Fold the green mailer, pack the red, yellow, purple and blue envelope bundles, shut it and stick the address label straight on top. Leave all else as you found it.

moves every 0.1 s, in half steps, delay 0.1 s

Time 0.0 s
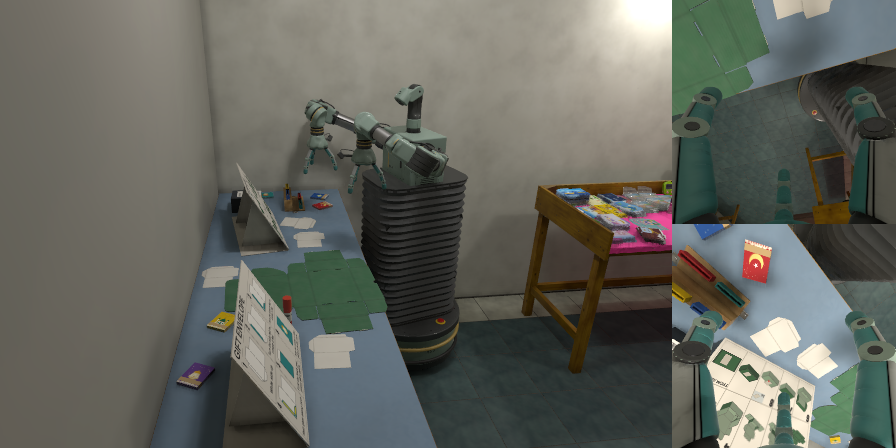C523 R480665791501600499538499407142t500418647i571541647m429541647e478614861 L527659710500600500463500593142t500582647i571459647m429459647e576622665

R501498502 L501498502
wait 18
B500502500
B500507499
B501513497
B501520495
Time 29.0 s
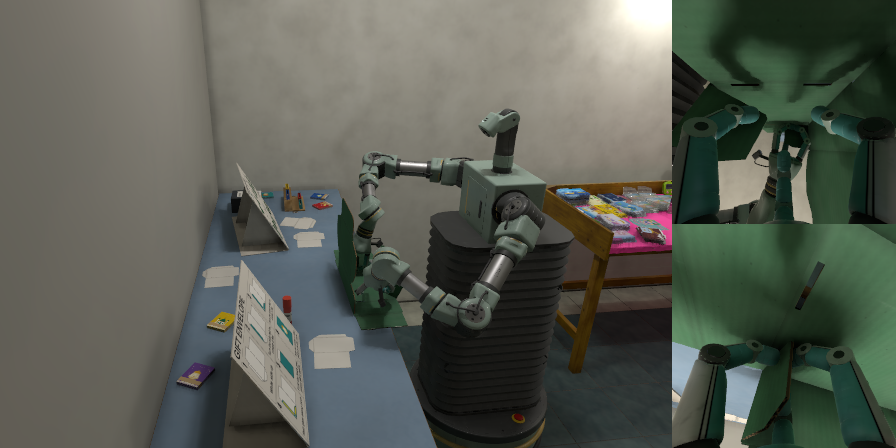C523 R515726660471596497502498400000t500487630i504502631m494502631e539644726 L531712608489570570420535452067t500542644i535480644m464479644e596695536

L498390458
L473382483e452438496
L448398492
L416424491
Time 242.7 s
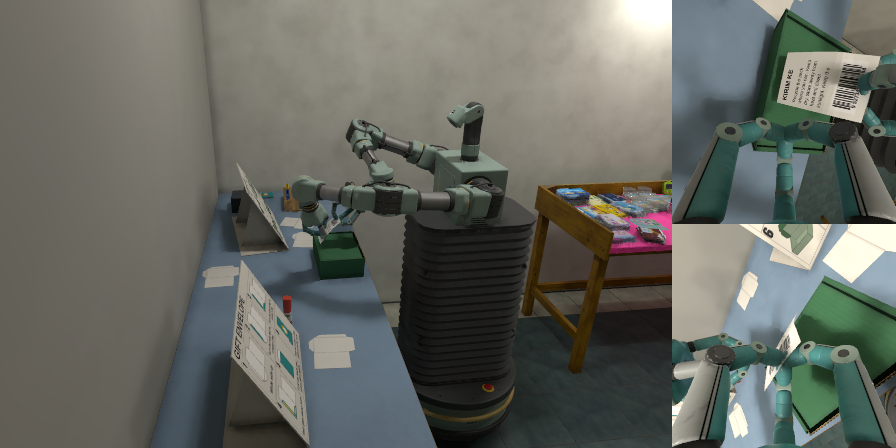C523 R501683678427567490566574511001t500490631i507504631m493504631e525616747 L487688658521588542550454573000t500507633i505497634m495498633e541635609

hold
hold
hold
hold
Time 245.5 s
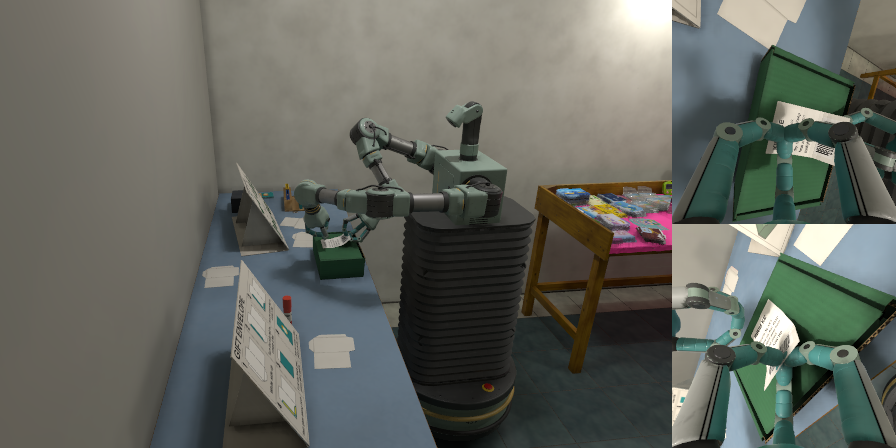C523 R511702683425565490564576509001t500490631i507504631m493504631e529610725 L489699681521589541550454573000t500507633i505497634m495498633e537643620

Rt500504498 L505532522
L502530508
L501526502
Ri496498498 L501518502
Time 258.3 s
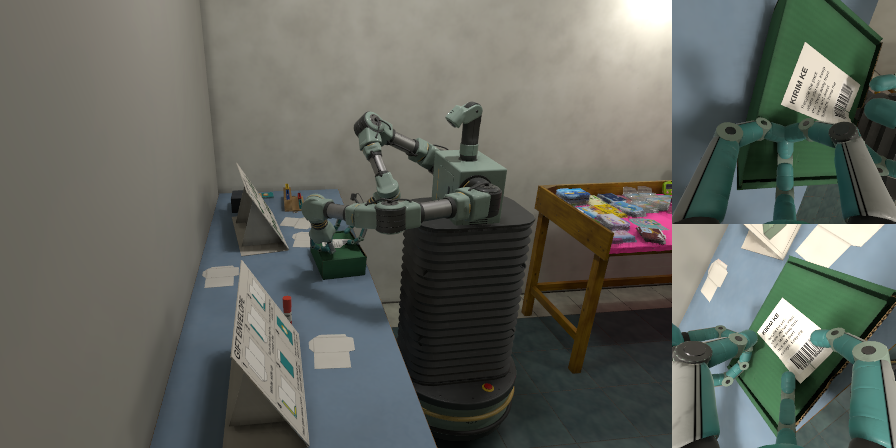C523 R509696677433574505573564523064t500458644i536521644m472523644e534604722 L493704662517589543541454579000t500507633i505498633m495499633e544646599

R481500506493502483500t500503499i496498499m497496499 L519498447
R459512513486504471500t500504500i494497499m500494499 L511510466
R440518519481506458500t500506499i493496498m505494496e458544607 L505518488
R432522521480504454500t500504498i496498498m503497497 L504520498
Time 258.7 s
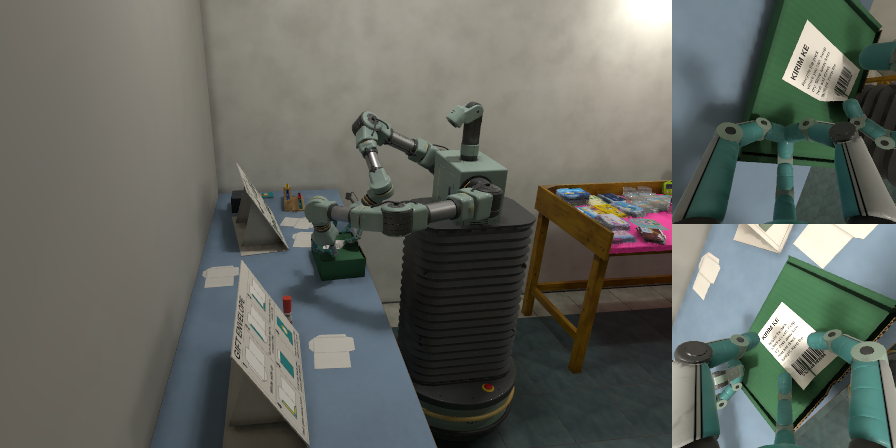C523 R506697677442581502580557519058t500462643i531518642m469518643e531605729 L496704653516588544541453578000t500507633i505498633m495499633e547645593

R430520518483504461500t500500496i501500495m499501495 L503514501
R429516507488502470500t500499496i505503500m495503500 L503508501
R428512498495500478500t500500499i501500500m499500500
R429510495499500485500t500499500i500500498m499500498
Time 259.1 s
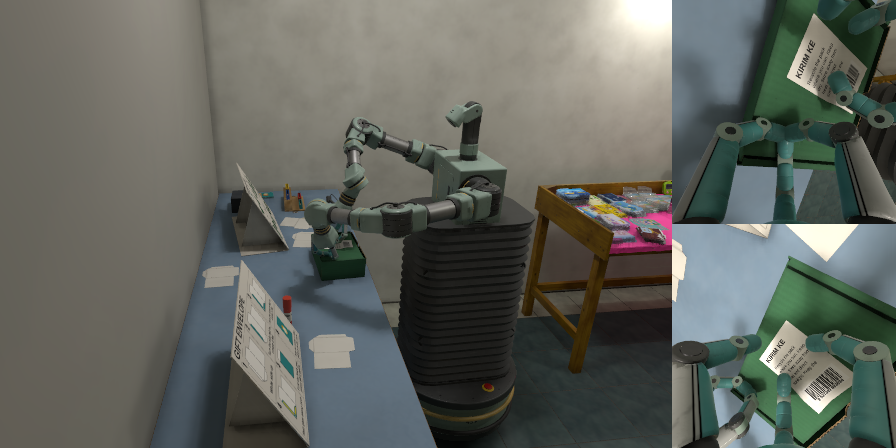C523 R494701679462592496591539513056t500464639i531518640m469518639e525613744 L496706653516588544541454578000t500507633i505498633m495499633e548647592

R450508496500500491500t500500499i500500499m500500499
Rt500502499i497498498m503498498
Rt500501499i501501500m499501500
Rt500502499i497499499m503499499
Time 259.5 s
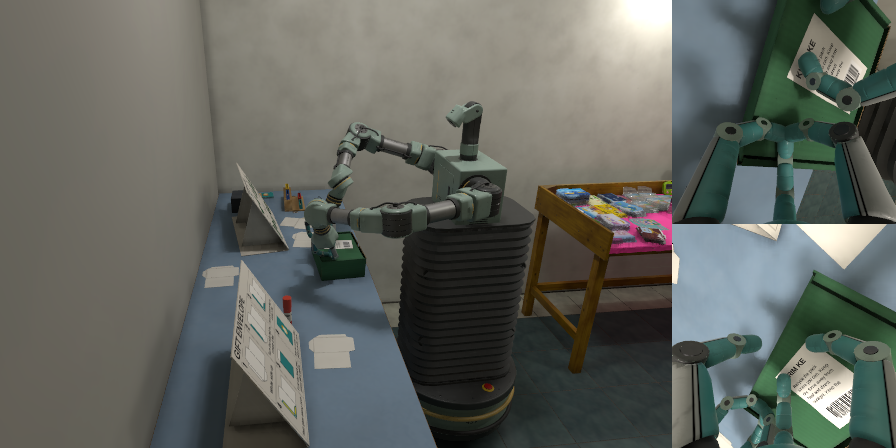C523 R486702678467594496594533513053t500465638i530517638m470517638e524619743 L496706653517588544541454578000t500507633i505498633m495499633e547647593

Rt500499499i501501499m499501499
Rt500501499i499499499m501499499
Rt500499499i502501499m498501499 L503504501
L503502501
Rt500499500 L503488501
L502476499
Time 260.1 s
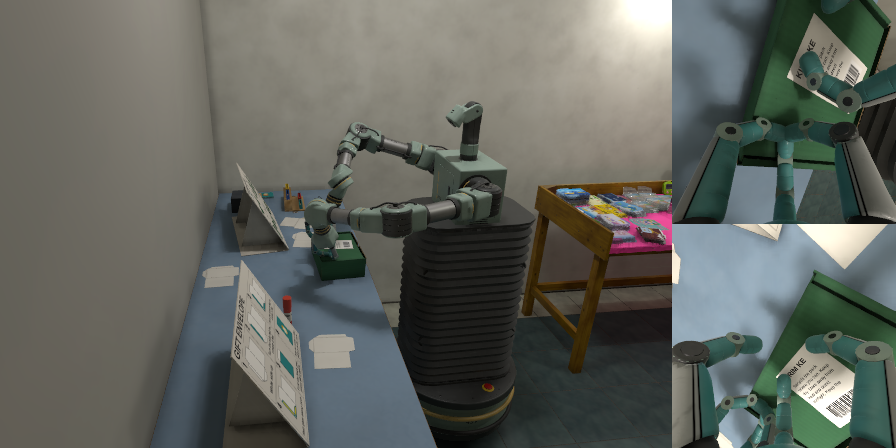C523 R486702678467594496593533513054t500465636i530517637m470517636e524619743 L496706653517588544541454579000t500507633i505498633m495499633e547647593

L495472491500506500500
R503496501 L489480483500510500500
R504498498500502500500 L490500485500510500500
R503500494500504500500 L493514492
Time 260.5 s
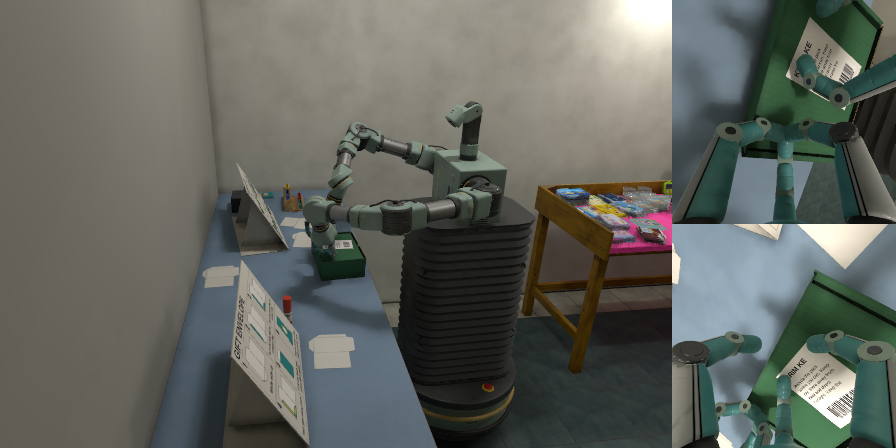C523 R486702678467594496593533513055t500465637i531518637m469518636e524618743 L495703652518588543543454577000t500507633i505498633m495499633e547645593

R505502488500506500500 L499524498500504500500
R507502487500506500500 L500524500
R507506492 L503516501
R504512495 L503512501
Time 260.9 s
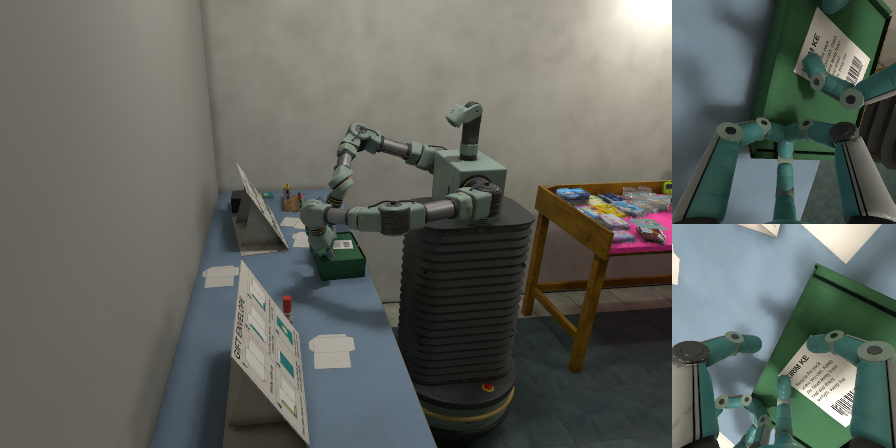C523 R486703677467594497594533510055t500465637i531518637m469518636e524619741 L494706650519588543545453576000t500507633i505498633m495499633e546646595

R500516500
R498516501
R501510502
R504508503m500500501 L503512501501500502500
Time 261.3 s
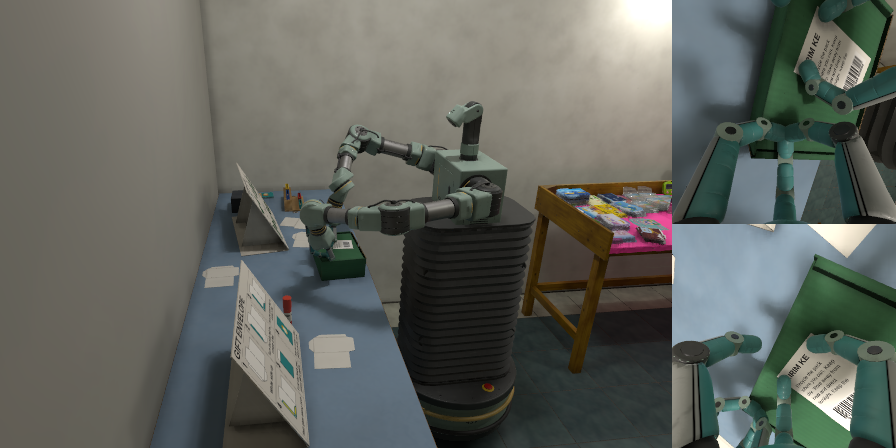C523 R486705676467594497594533509055t500465637i531518636m469518636e523620740 L494706651520589542545454576000t500507633i505498633m495499633e546646595

R515506503
R531506506i500501502
R544504506i500502502
R549502507i501503502m499504502
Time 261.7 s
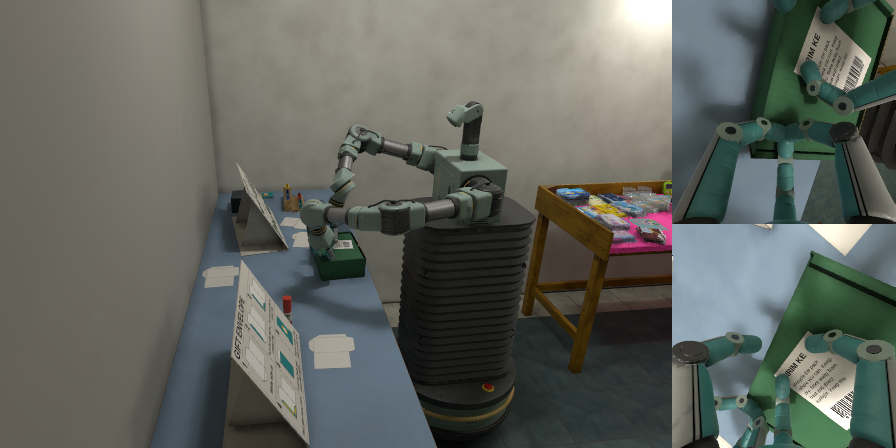C523 R488705676467594497594533509053t500465637i530515635m470515636e523620740 L494706651519589542546454576000t500507633i505498633m495499633e546646595

R549502505i501504502
R549504505i502505502m498504502
R549504505m498504502
R549504507i502505502m498504502
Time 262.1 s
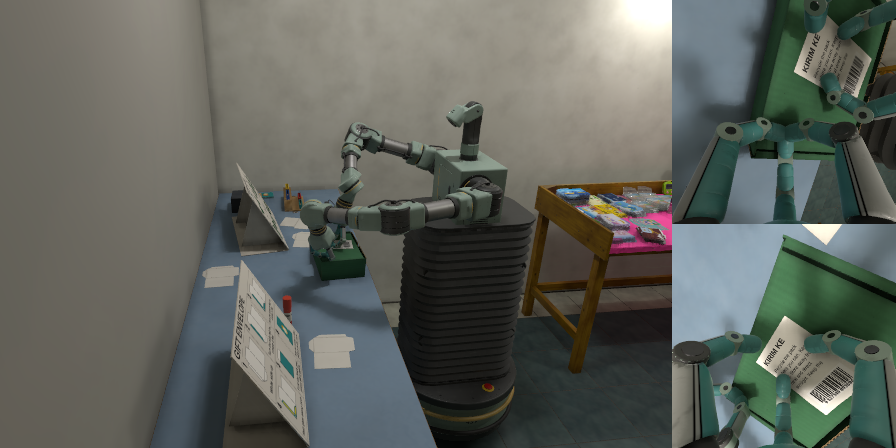C523 R496705677467594497594534510053t500465637i530516636m470516636e524618742 L494706651519589542546454576000t500507633i505498633m495499633e546646595

R549504507m498505502e504490495
R549504507
R551506506i503505501
R550506504
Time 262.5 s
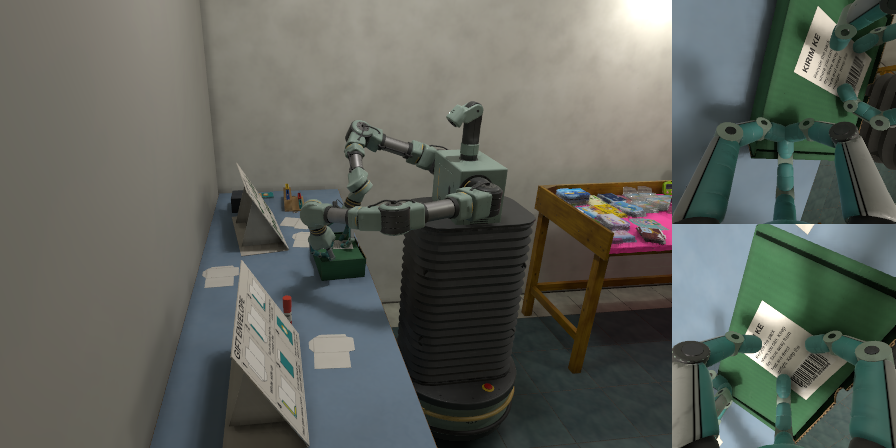C523 R504705678466594497594534509054t500465637i530517637m470517637e525616742 L494706651519589542546454576000t500507633i505498633m495499633e546646595

R537506505m498505501
hold
Rm497505501
hold
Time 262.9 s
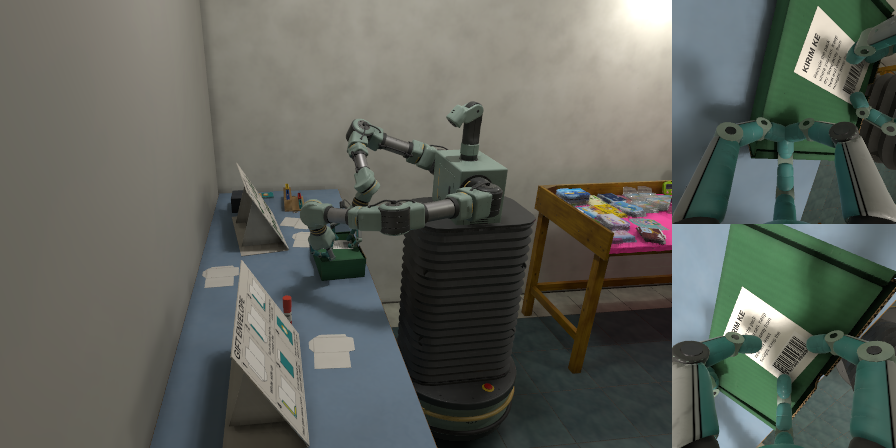C523 R510705678467594497594534509055t500465637i531518637m470518637e525615741 L494706651519589542546454576000t500507633i505498633m495499633e546646595

R504504503
R504502503m498504501
R503488501
R497476499501500497500t500502498i497499497m503499497
R478476498502500492500t500503498i498498499m502497499
R455488497501500486500t500504499i494495498m506494498
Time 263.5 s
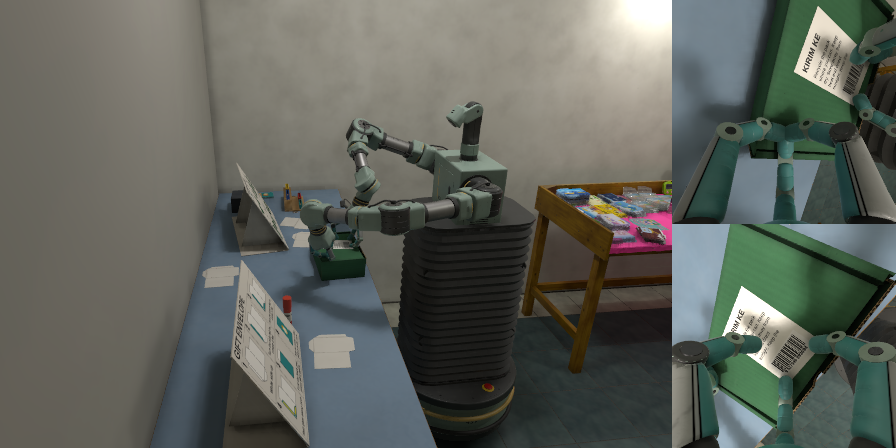C523 R510704678467594497594533510056t500465636i531520637m469520636e525614741 L494706651519589542546454576000t500507633i505498633m495499633e546646595

R439500497502500478500t500500499i498497497m503497497
R434506495501500477500t500506497i493495497m507496497
R434506495501500477500t500509497i492495498m508495498
R434506495502500478500t500509499i492495500m505497500
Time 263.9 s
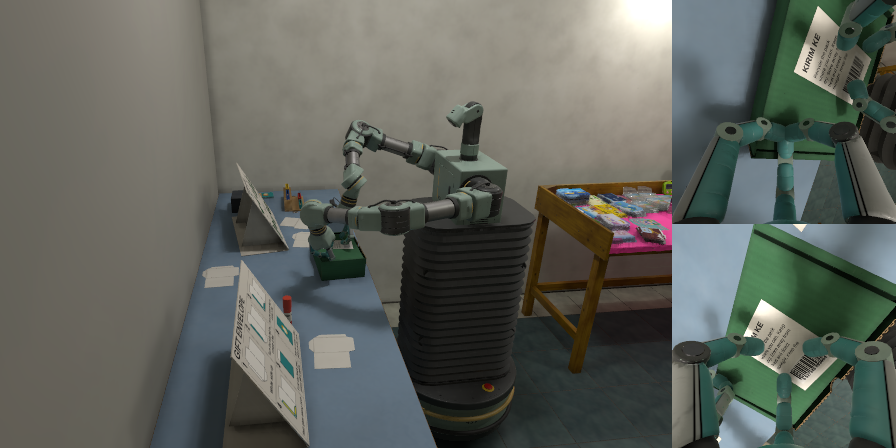C523 R501703678478597498597522510044t500469634i526515633m475515633e524617742 L494706651519589542546454576000t500507633i505498633m495499633e546646595

R443510497501500481500i496497500m504497500
R455514497501500486500m502499500
R468520499t500502499i498499498m503498498
R479524500t500501500i498499500m503498500
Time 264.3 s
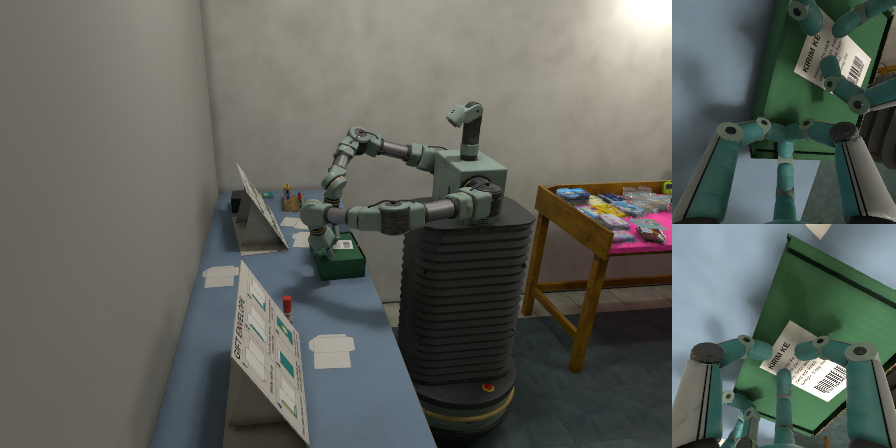C523 R492705677490599499599510510028t500478633i519510633m481511633e523623739 L494706651519589542546454576000t500508633i505498633m495499633e546646595

R501518502t500500499i498499499m501499499
R524510503t500502498i496498498m504498498
R541506505t500501500i500501501m500501501
R549504503t500502499i498500500m502500500
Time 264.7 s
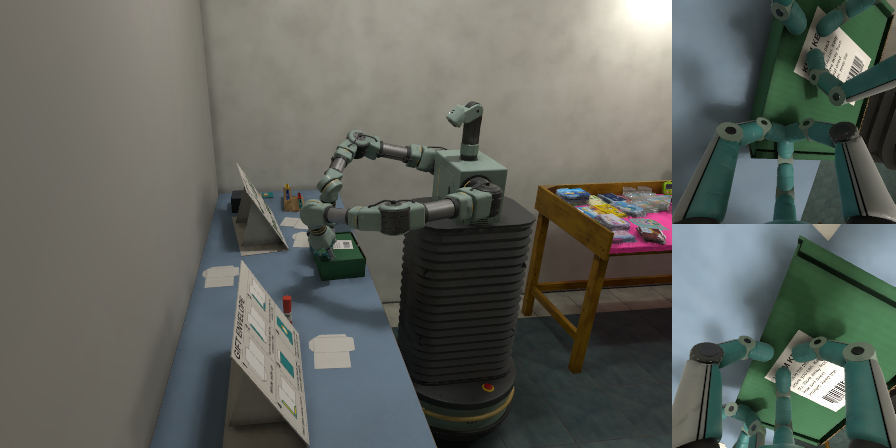C523 R490708677491600499599509510022t500479632i516508630m484508630e522625738 L494706651519589542546454576000t500507633i505498633m495499633e546646595

R552502504t500503499i497499500m503499500
R550502504t500504499
R549502505
R549502505t500499502i505504504m495504504
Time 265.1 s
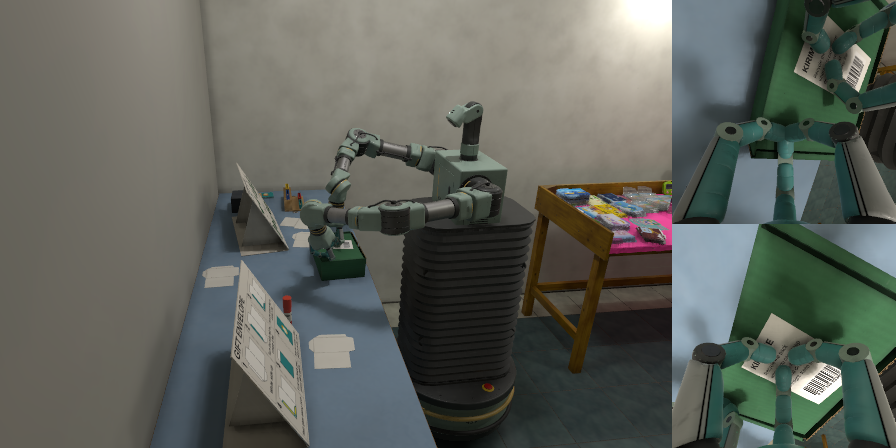C523 R498708677491600499599509510014t500482631i512506629m488506629e522623740 L494706651519589542546454576000t500507633i505498633m495499633e546646595

R549502505i506505505m494505505
R547502506i507505505m493505505
R549504505i506505504m494504504
R546504505t500499500m495504504
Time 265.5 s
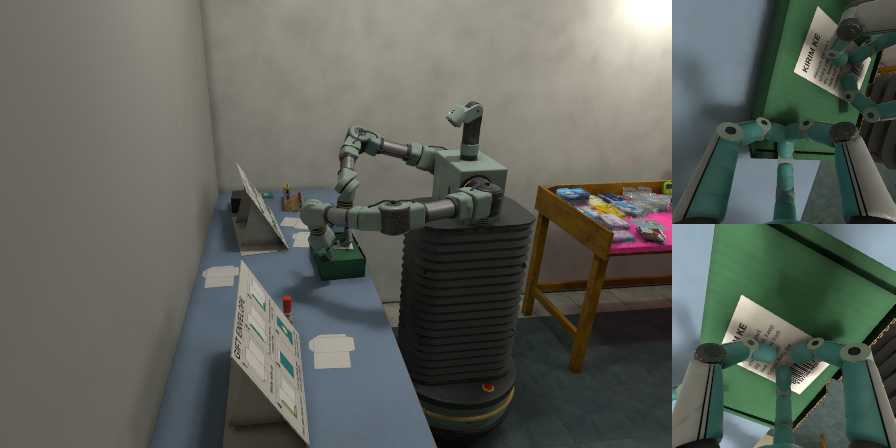C523 R506708678490600499599510510019t500482632i515508631m485508631e523622742 L494706651519589542546454576000t500507633i505498633m495499633e546646595

R534506504i505505504
hold
Rm496504503
R504506503i503504503
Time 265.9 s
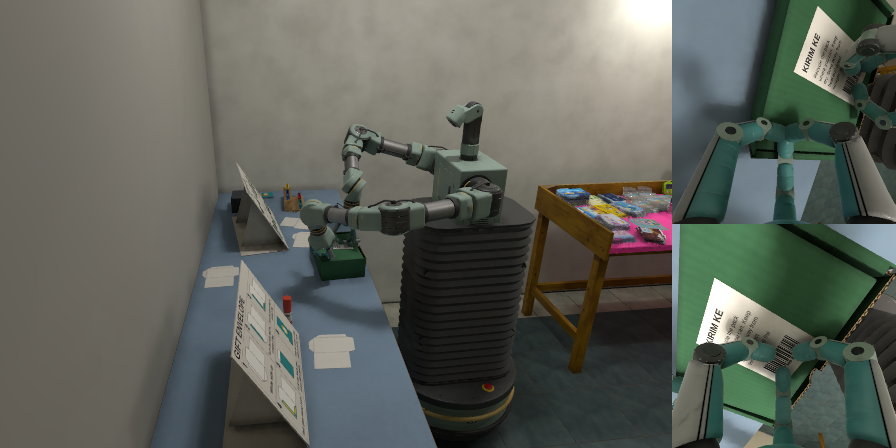C523 R512708678490600499599510510023t500481632i517509632m483509632e523621743 L494706651519589542546454576000t500507633i505498633m495499633e546646595

Rm497505503
R504502503 L502508499
R504486503m497505504 L503490501
R503466505t500496500i507507503m493507503 L504470498t500486489i481510481m519509482
R499446523m493506502 L507448483t500491492i487507487m514506487
R496434548t500496500i502500499m497500499e517454548 L512430464t500497497i495502495m505501495
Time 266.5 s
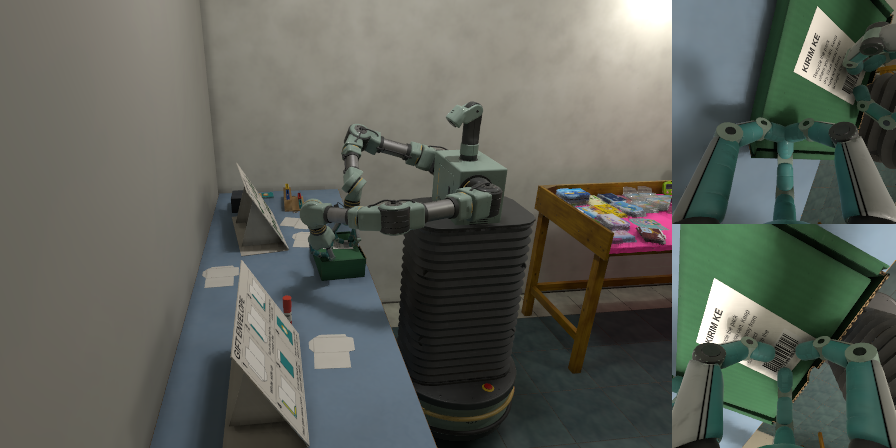C523 R512706678491600500599509510030t500480632i520513635m480513635e523619743 L493705650519589542546454576000t500507633i505498633m495499633e546645595

R495428583t500490501i505501498m494501498 L519426439t500510501i510494499m491493499
R490428608t500496501i501499498m500498498 L526426422t500503501i504497500m497497500
R486428621t500492502i507503503m493503503 L527428412t500510502i509494500m491494501
R484428625t500497502i502501499m499501499 L528428409t500503500i504498501m496498501
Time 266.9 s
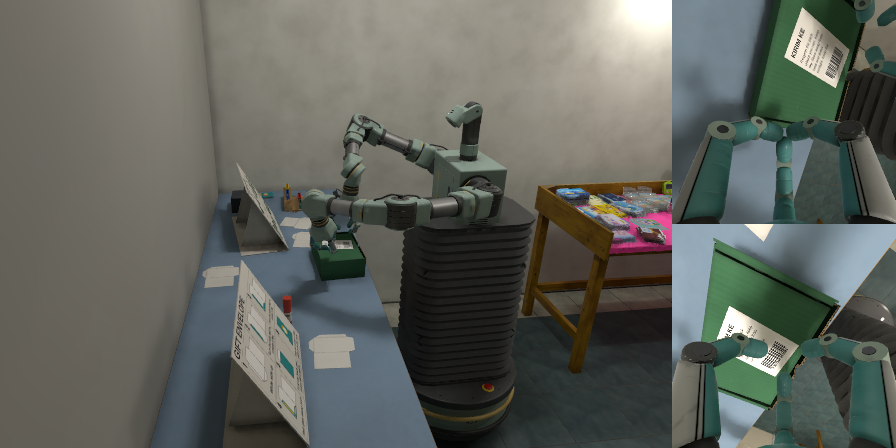C523 R510695690490600499599510510042t500471633i525515633m474515634e527611755 L496693641519589543546454576008t500513633i510494632m490495632e550638589

R484428625t500494504i508505507m492505507 L531430410t500511500i510494500m490494500
R486432617t500486511i514508511m487508511 L531432415t500516500i515492501m485491501
R492452582t500486511i513507511m487507511 L524452439t500517505i520488510m479488510
R498474542t500490507 Lt500523513i522487514m478487514
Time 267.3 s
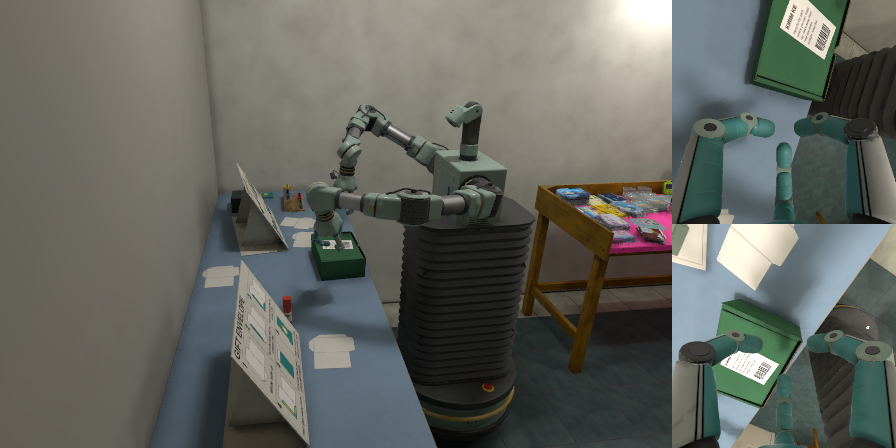C523 R507683711490600499599510510062t500463639i534520641m466520641e535605776 L501682626519588543546454576031t500524633i520489633m480489633e558631580

Rt500496502 L504492491
Rt500499500
Rt500499500 Lt500504502i502499501m498499501
Rt500499500 Lt500501500
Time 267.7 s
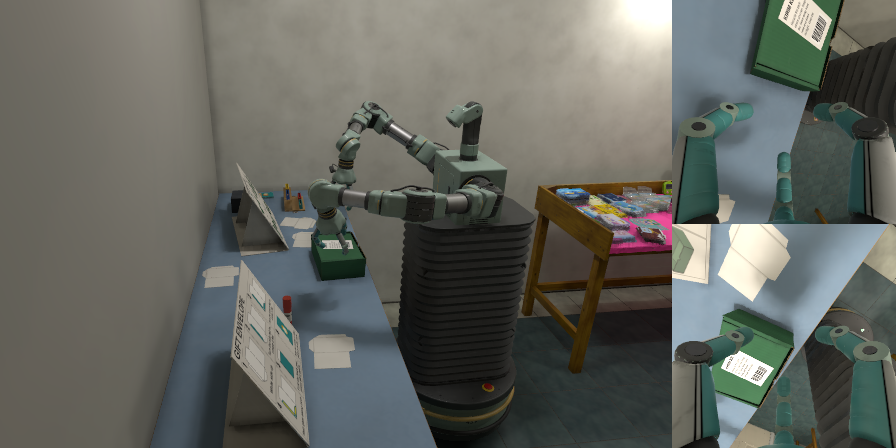C523 R507680716491600499599509510080t500453647i542524646m458524647e538604780 L502679622519588543546454576079t500546647i542476647m459476647e560629579

Lt500501500
L505496504
hold
hold
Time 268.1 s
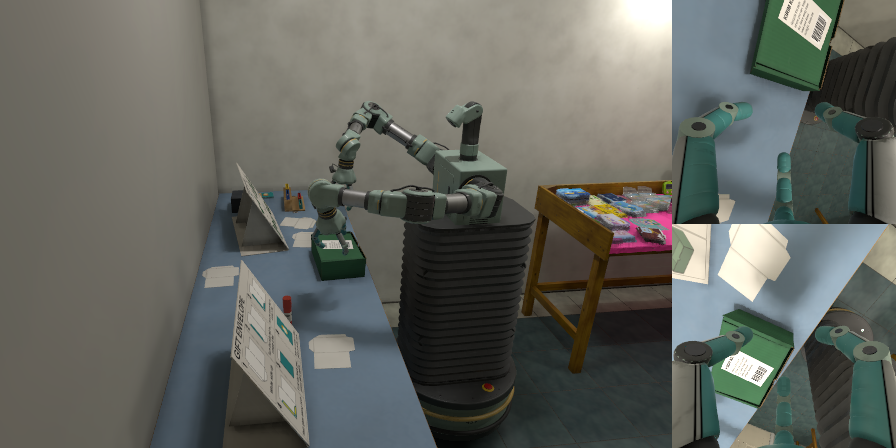C523 R507680716491600500599509510080t500452647i542524646m458524647e538604780 L502679622519589543546454576080t500548647i542476647m458476647e560629579

hold
hold
hold
hold
